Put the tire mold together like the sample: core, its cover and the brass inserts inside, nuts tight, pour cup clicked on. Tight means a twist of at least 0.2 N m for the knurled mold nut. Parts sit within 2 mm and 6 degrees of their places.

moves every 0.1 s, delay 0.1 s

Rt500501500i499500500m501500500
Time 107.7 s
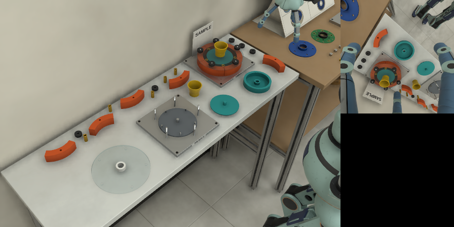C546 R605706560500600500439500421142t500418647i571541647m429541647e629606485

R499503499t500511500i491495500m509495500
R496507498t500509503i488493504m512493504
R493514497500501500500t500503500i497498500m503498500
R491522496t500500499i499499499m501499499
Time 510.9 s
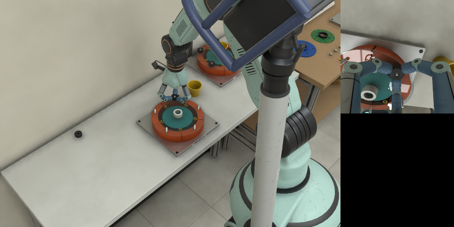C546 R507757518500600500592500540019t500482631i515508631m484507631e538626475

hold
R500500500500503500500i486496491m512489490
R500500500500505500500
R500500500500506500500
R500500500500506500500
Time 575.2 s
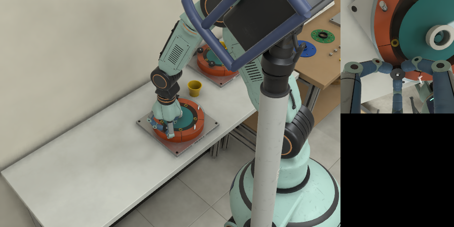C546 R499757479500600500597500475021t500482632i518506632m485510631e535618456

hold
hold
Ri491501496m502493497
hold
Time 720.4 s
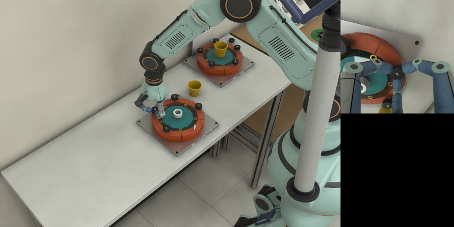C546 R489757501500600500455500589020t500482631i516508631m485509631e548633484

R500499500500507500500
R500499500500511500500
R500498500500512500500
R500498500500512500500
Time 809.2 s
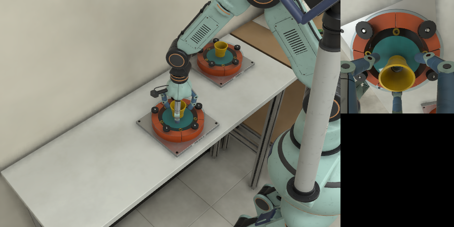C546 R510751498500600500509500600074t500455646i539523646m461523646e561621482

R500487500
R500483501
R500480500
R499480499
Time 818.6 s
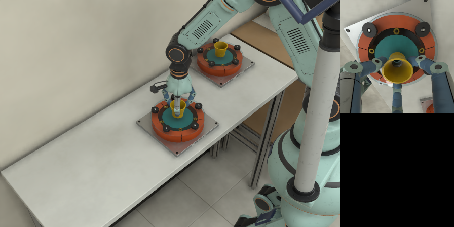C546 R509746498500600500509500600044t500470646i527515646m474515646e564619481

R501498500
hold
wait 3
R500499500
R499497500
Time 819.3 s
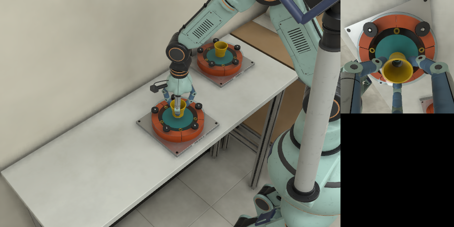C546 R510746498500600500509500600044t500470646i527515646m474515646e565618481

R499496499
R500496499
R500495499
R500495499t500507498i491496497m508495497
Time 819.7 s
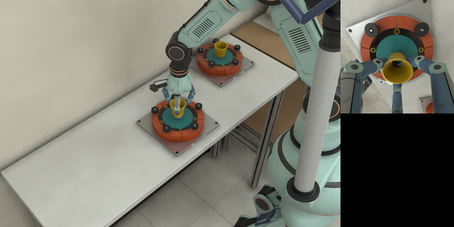C546 R509744498500600500509500600039t500472645i524513645m477513645e566618480

R500496500
hold
R500499501i492495497m509495497
hold
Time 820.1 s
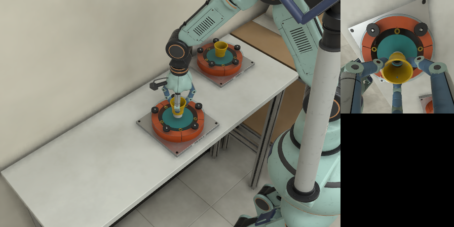C546 R509743498500600500509500600038t500473645i524514645m477513645e567617480

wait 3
R501501500
R501502500
R501503500
R500503500
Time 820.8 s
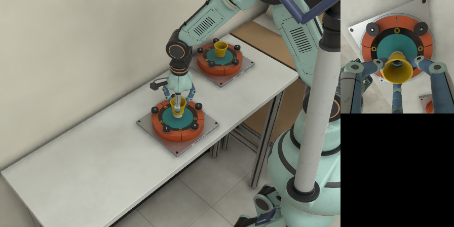C546 R510743498500600500509500600038t500473645i524514645m477513645e567617480

R499503500
R499502501
R500502501
R500503501
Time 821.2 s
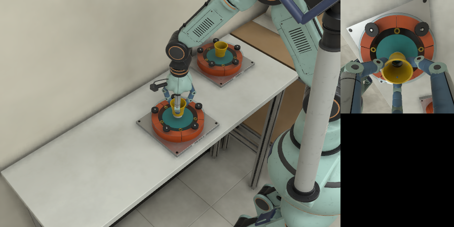C546 R509744498500600500509500600038t500473645i524514645m477513645e566618480

R500504500
R500503500
R500503499
R500503499
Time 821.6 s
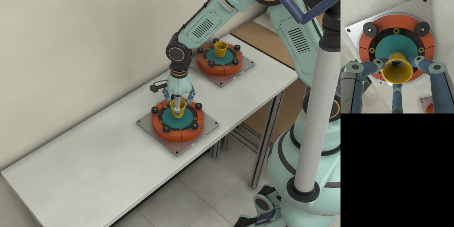C546 R509746498500600500509500600037t500473645i524513645m477513645e565618481

R500503499
R500502500
R500502500
hold
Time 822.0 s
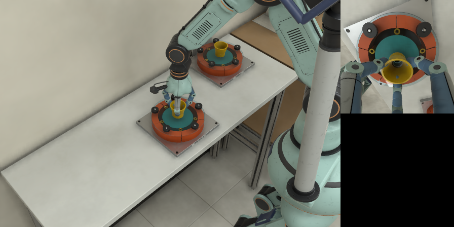C546 R510747498500600500509500600037t500473645i524513645m478513645e564619481

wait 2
Rt500503499i496498499m504498499
Rt500501500i499500500m501500500
Rt500498500i502501500m498501500
Rt500496500i504502500m496502500
Rt500488500i510505500m489506500
Rt500487501i512507501m487507501
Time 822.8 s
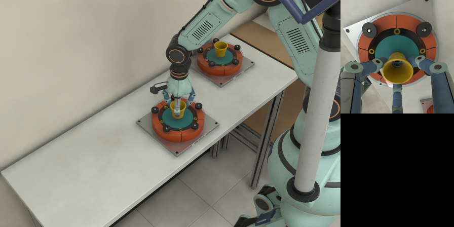C546 R510747498500600500509500600042t500471645i526514646m476514646e564619481

Rt500490501i509506501
hold
Rt500498500m498501500
Rt500499500
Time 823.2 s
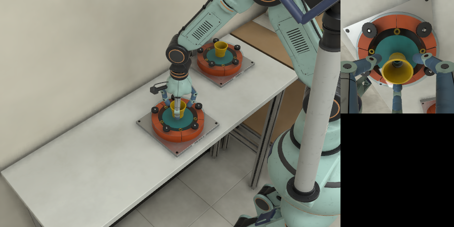C546 R510747498500600500509500600068t500458646i537521647m463521647e564619481

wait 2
R500498501
R500494501
R500491501
R500489501
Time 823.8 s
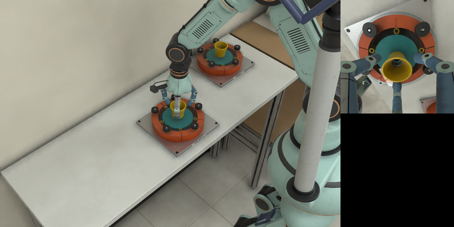C546 R509746498500600500509500600069t500457646i537521647m463521647e565618481

R500488501
R500488501
R500490500
R500494500
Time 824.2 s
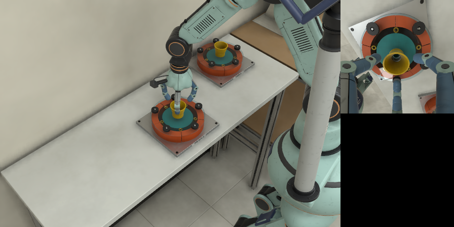C546 R510741498500600500509500600069t500457646i537521647m463521647e568616480

R500497500
hold
hold
hold
R500500499t500512500i490494500m510494500
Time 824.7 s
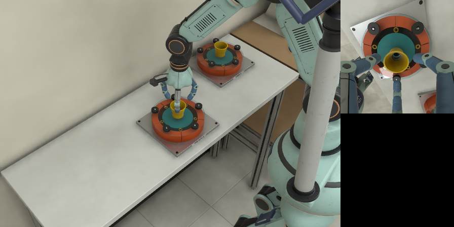C546 R509739498500600500509500600069t500457646i537521647m463521647e569616479

R499500498
Rt500512500i490494500m510494500
R500501499t500503499i495497499m505497499
R501502500t500513496i483490494m517491494
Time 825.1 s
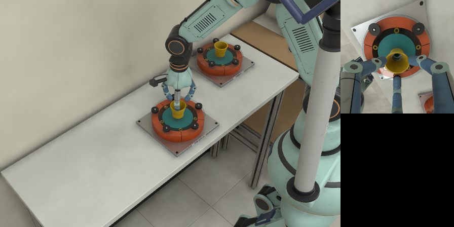C546 R509739498500600500509500600046t500470646i527516647m473516647e568616479

R501502500t500504499i494497498m506497498
R500502500t500513496i484491493m516491493
R500503500t500499501i500500501m500500501
R500503501t500495503i507504504m493504504
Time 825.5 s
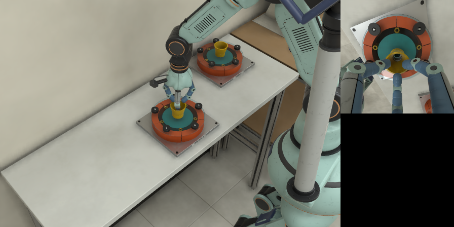C546 R509740498500600500509500600019t500480643i514508642m486508642e568616479

R500503500
R500503500t500496502
R500503500
hold
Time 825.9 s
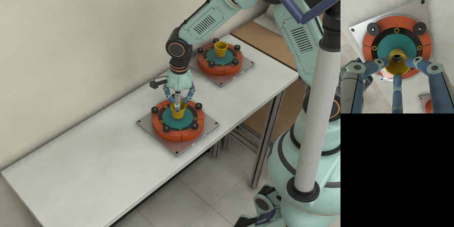C546 R509742498500600500509500600035t500473647i521513646m478513646e567616480

R500503500i503501500
R500504500
R500505500m497501501
Ri503502501
R499506500m496501502
R500507500t500499500i504502502
R500508500m496502502
hold
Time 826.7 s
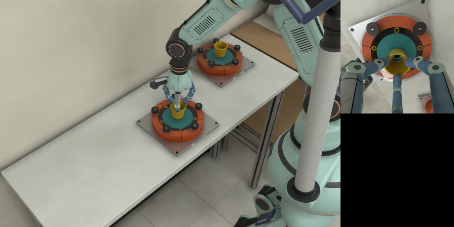C546 R510742498500600500509500600035t500473647i522512645m478513645e567617480

R500509500i505503503m495502503
R500510499
Rm494503504
Ri506504503
hold
R500510500m493503504
Ri507504503
R500511500i507505503
R500512499m492503504
Ri508505504m492504505
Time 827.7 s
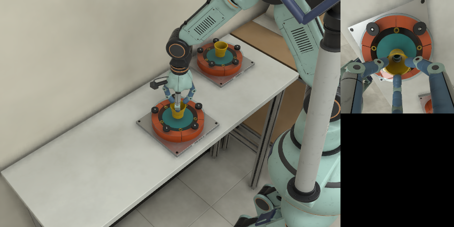C546 R510742498500600501509499600035t500473646i522512646m478513645e567617480

R500513499i508506504m491504505
hold
R500514499i509506504
R500515499m490504505
Rt500498500i510506504
Rm489504506
Ri510507504
Rt500499501i511507504
Rm488505506
Rt500501500m487505506
Ri511508504
Ri512508504m486505506
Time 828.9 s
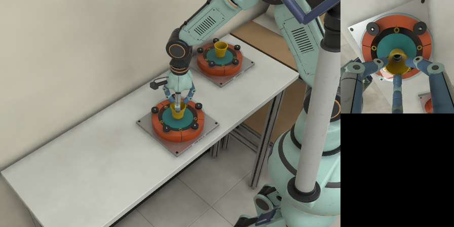C546 R510742498500600501509499600036t500473647i522513646m479513646e567617480

hold
R500514499m485505506
R500510499i513508504
R500507499m484505506
R500504500
R500501500i513507504m483504505
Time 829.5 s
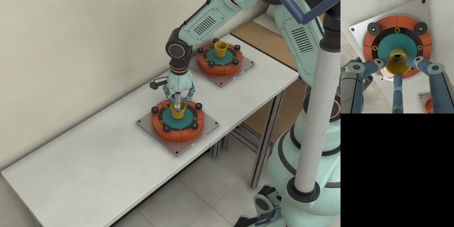C546 R510741497501600501509499600037t500473647i523514647m479514647e567617479

R501499500i507503501
R502499500i494496498m485504502
R500497501i490494497m505498497
Rm512496495
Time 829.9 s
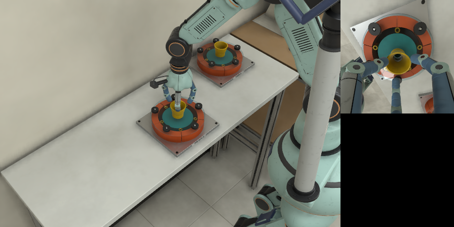C546 R510741498500600500509500600054t500473646i532519649m464517652e568616479

Ri495497498m512497496
Rm507498498
hold
hold
Rt500488500i511506500m490506500
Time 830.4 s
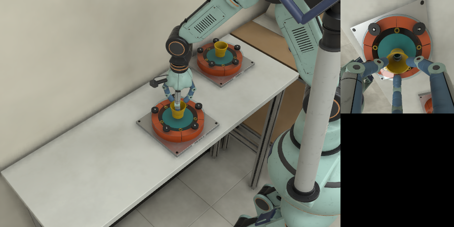C546 R509740498500600500509500600039t500473646i524514647m476514647e568616479

Rt500484500i514508500m486508500
hold
hold
hold
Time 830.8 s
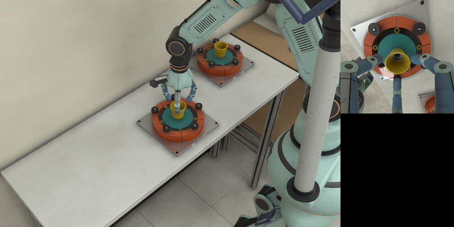C546 R509740498500600500509500600065t500459647i535520647m465520647e568616479

hold
hold
R500501500
R500503500
R499506500
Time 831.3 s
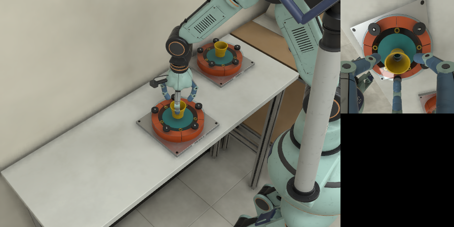C546 R509740498500600500509500600070t500457647i537522647m463521647e568616479

R499508500
R500509499
R501509499
R501509500
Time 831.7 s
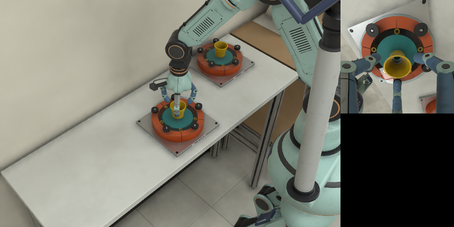C546 R509744497500600500509500600070t500457647i537522647m463521647e566617480

R500507501
R499506501
R499504500
hold
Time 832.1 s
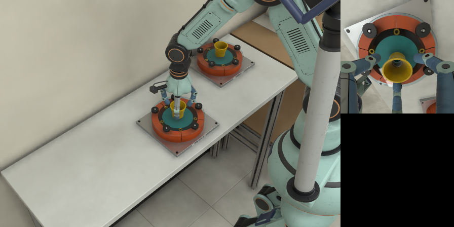C546 R509747498500600500509500600070t500457647i537522647m463521647e564619481

hold
hold
Rt500512500i490494500m511494500
hold
Rt500512500i490494500m511494500
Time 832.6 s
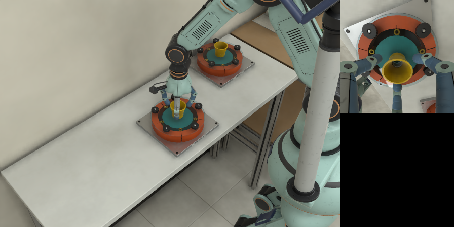C546 R509747498500600500509500600060t500463647i533519647m467519647e564619481

Rt500501500i496498500m502499499
Rt500503499i496497499m505497498
Rt500507498i493495497m509494496
Rt500509497i490494496m512493496
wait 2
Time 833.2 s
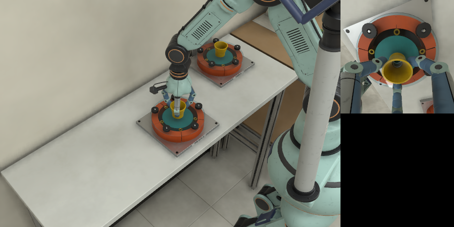C546 R509747498500600500509500600044t500470646i526515646m474515646e564619481

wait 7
R500499500
hold
R500498500
R501498499
R501498499
R500497500
hold
hold
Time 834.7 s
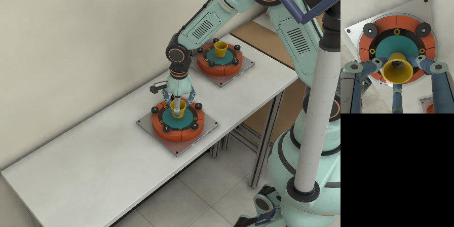C546 R509746498500600500509500600044t500470646i526515646m474515646e564618481

Ri491496497
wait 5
R500499500
R501498500
R500496500
R500495500
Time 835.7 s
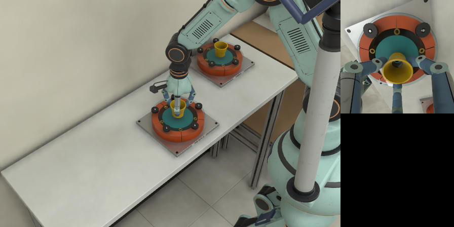C546 R509746498500600500509500600044t500470646i526515646m474515646e565618481

R500492500
R500490500
R500488500t500507498i491495497m510494496
R500488500
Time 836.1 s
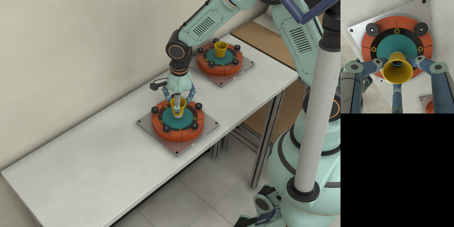C546 R509743498500600500509500600041t500472645i525515645m475514646e567617480

R500488500
R500490500
hold
R499501500
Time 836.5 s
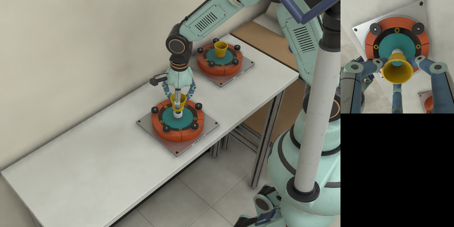C546 R509738498500600500509500600041t500472646i525514645m475514646e570615479

R499506500
R500510501
R501511501
R501510500
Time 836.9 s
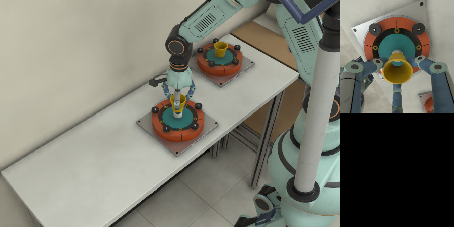C546 R509740498500600500509500600041t500472646i525514645m475514646e568616479

R500506500
R500504500
hold
hold
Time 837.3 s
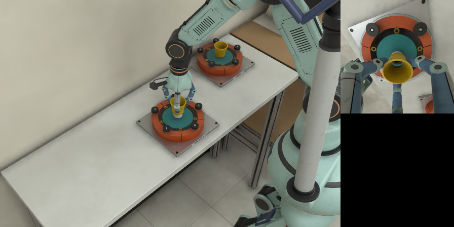C546 R509743498500600500509500600041t500472646i525514645m475514646e566617480

hold
hold
R500502500
R500503500
R500503500
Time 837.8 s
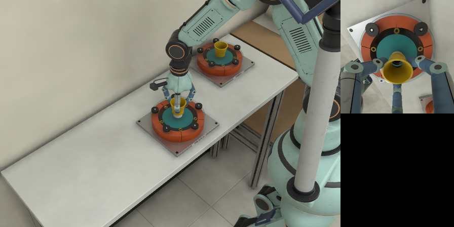C546 R509744498500600500509500600041t500472646i525514645m475514646e566617480

R500503500
R501503500t500508498i491495497m510494497
R501503500
R500503500m508496498
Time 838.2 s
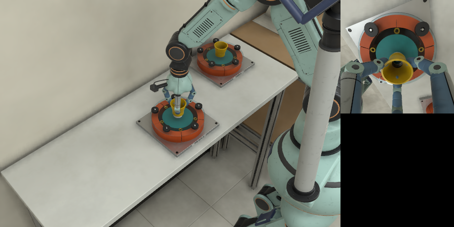C546 R510745498500600500509500600037t500473645i523513645m477513645e565618480

R500503500
R500503500
R500503500
R500502501
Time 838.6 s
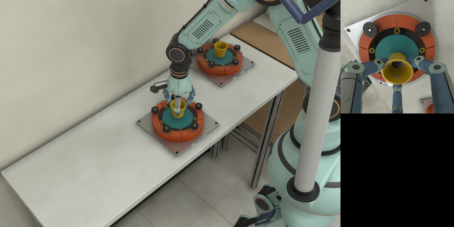C546 R510746498500600500509500600037t500474645i523513645m478513646e565618481

R500502501
R500502500
R500502500
hold
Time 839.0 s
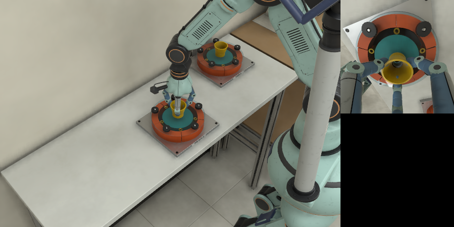C546 R510747498500600500509500600037t500474645i523513645m478513646e564619481

hold
Rt500505499i494496499m506496498
Rt500502499i498499499m502499499
Rt500499500i501501500m499501500
Rt500497500i503502500m497502500
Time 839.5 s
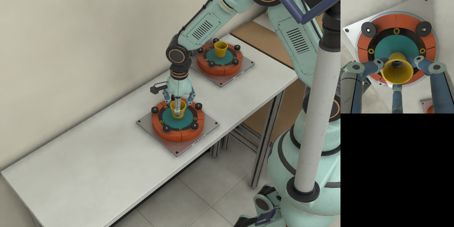C546 R510747498500600500509500600038t500473646i524513645m477514646e564619481

Rt500495500i504503500m496502500
Rt500485500i512508500m487507500
Rt500487501i510506501m488507501
Ri508504501
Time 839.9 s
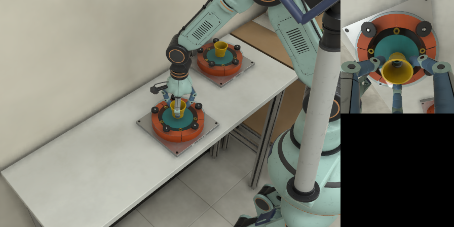C546 R510747498500600500509500600057t500463646i531518646m470518646e564619481

hold
Ri502501500
Rm499500500
hold
R500499499
R499496500
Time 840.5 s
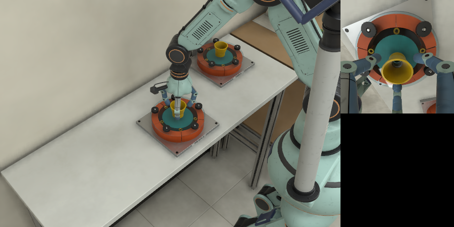C546 R510747498500600500509500600069t500458647i537521646m463521647e564619481

R499493500
R500489500
R500487500
R500487500
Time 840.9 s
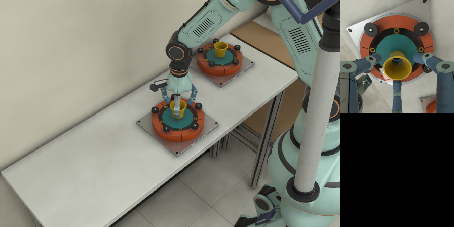C546 R509744498500600500509500600069t500458647i537521646m463521647e566618480

R500490500
R500492500
R500495501
hold
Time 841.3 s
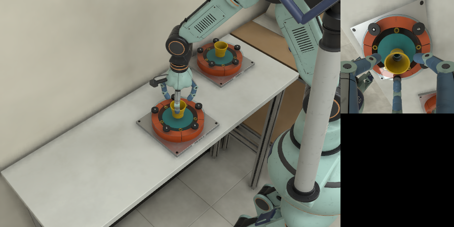C546 R509740498500600500509500600069t500458647i537521646m463521647e568616479

R500499500
hold
hold
Rt500506500i495497500m505497500
R500501500t500512500i490494500m511494500
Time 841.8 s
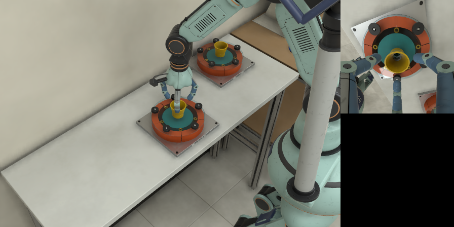C546 R509739498500600500509500600069t500458647i537521646m463521647e569616479

Rt500512500i490494500
Rt500506500i490494500m509494500
Rt500505500i496498500m505497500
Ri496498500
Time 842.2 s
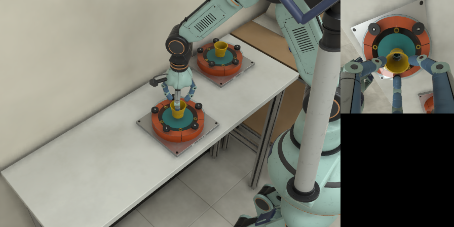C546 R509739498500600500509500600046t500469647i527515646m473515647e569616479

Rt500507498i494497498m507496497
Rt500501500i499500500m501499500
Ri500500501
Ri501501501
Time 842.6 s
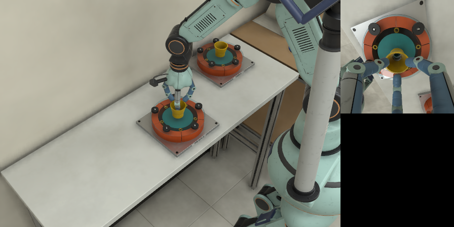C546 R509739498500600500509500600035t500474646i522513646m478512646e569616479

R500501500m499501500
R500502500
R500502500
R500502500
